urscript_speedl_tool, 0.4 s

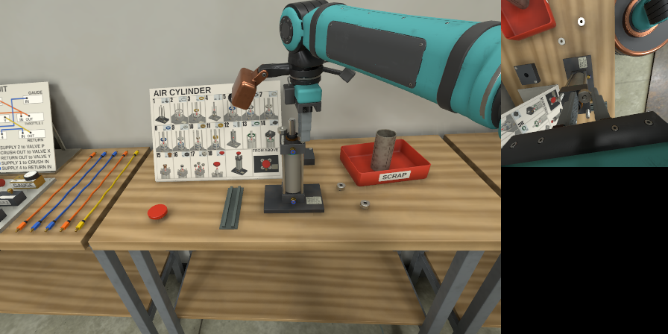R 97 313 595, 0 100 0, 2 0 -100, 25. Base. Camera 539, -5 56 83, 100 9 0

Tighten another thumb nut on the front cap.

speedl(in_tool([-0.003, 0.007, 0.000, 0.00, 0.00, 2.01]), a=5)
rq_move(212)
set_base([0.000, 0.000, 0.000])
